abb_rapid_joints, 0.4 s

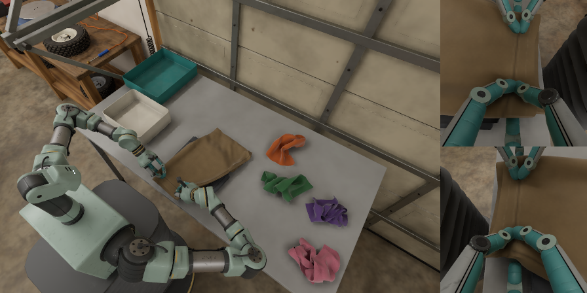R joints 58 53 -79 129 -113 53 -95, 360 -59 871, 1 73 -69, 86 -36 -36, 2, tips 0 -6 148, 6 1 148, -12 9 148. L joints 79 52 -105 125 -97 36 -98, 373 66 871, -1 -73 -69, -87 -33 36, 1, tips 0 6 148, 7 0 147, -10 -8 150. Torso joints 346. Base. Camera 78 -497 1959, 46 33 -83, 58 -82 0
T_ROB_R: MoveAbsJ [58.1,52.8,-78.9,129.0,-113.3,53.4,-95.3], vmax, fine, tool0;
T_ROB_R: g_MoveTo 2.3;
T_ROB_R: Set_thumb [0.0,-5.8,148.4];
T_ROB_R: Set_index [6.3,1.5,147.7];
T_ROB_R: Set_middle [-11.8,9.5,147.8];
T_ROB_L: MoveAbsJ [79.5,52.4,-105.1,125.0,-97.5,36.1,-98.2], vmax, fine, tool0;
T_ROB_L: g_MoveTo 1.4;
T_ROB_L: Set_thumb [0.0,6.3,147.8];
T_ROB_L: Set_index [6.7,0.5,146.8];
T_ROB_L: Set_middle [-10.3,-8.0,149.9];
Set_torso [345.7];
Set_base [0.0,0.0,0.0];

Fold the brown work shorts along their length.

T_ROB_R: MoveAbsJ [58.1,53.6,-78.5,129.0,-112.1,53.5,-95.5], vmax, fine, tool0;
T_ROB_R: g_MoveTo 0.0;
T_ROB_R: Set_thumb [0.0,8.3,141.3];
T_ROB_R: Set_index [-8.7,-4.4,138.7];
T_ROB_R: Set_middle [1.9,-1.7,139.7];
T_ROB_L: MoveAbsJ [79.7,53.2,-105.0,125.3,-97.2,36.6,-97.6], vmax, fine, tool0;
T_ROB_L: g_MoveTo 0.0;
T_ROB_L: Set_thumb [0.0,-6.8,140.8];
T_ROB_L: Set_index [-8.3,5.4,137.8];
T_ROB_L: Set_middle [7.7,4.9,137.9];
